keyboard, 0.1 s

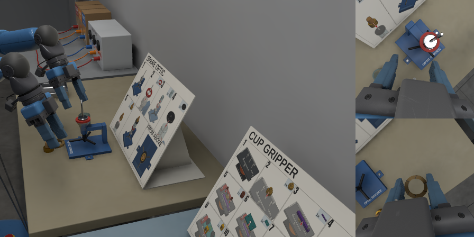R -323 567 1065, 42 91 -6, -15 0 -99, 45. L -325 560 1314, 39 88 -26, -54 -1 -84, 64. Base. Camera 702, 1 42 91, 100 -2 0

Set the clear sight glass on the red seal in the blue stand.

R> x10 L> a4 f10 w19 q2 j1
